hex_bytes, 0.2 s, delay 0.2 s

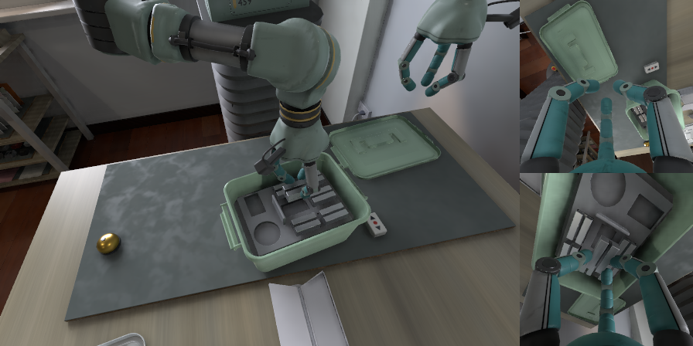R 45 396 310, 2 100 -3, -34 3 94, 24, tips 0 -31 147, 11 8 147, -13 8 147. L 296 293 452, 0 100 0, 35 0 -94, 23, tips 0 20 146, 17 -10 146, -17 -10 146. Base. Camera 554, -5 76 64, 100 7 0

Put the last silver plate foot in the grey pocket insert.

7FE801870800800800EF3800800800800800800800800800800800800800800800D5C800800800800800800800800800800800800
